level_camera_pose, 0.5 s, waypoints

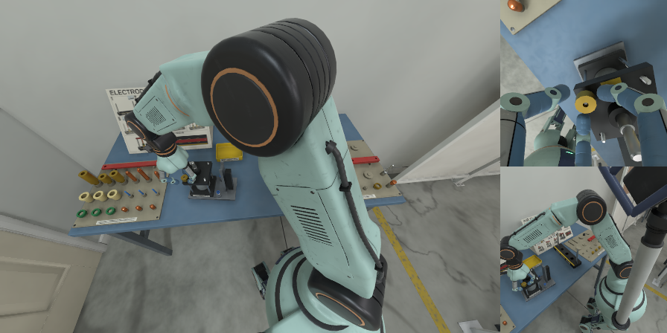R -240 511 318, -1 100 -1, 81 1 59, 36, tips 0 -26 146, 22 13 146, -23 13 146. Base. Head -24 54. Camera 1520, 0 81 58, 100 0 0
R440628329499600499581501559036t500500500i500500500m500500500 B500500500 E500500

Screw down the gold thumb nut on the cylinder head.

R440628330500600500599500512036
